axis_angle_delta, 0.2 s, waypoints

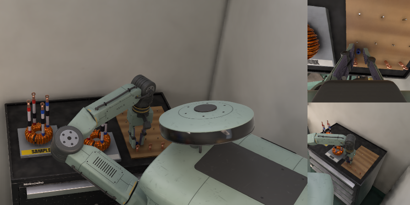R 515 -280 23, 1 0 -100, -57 -82 0, 24. Base. Camera -288 1022 1244, 41 -72 -56, -83 -56 10

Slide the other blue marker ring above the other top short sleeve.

position: 0.0 0.0 0.0; gripper: 0.0
base: 0.0 0.0 0.0
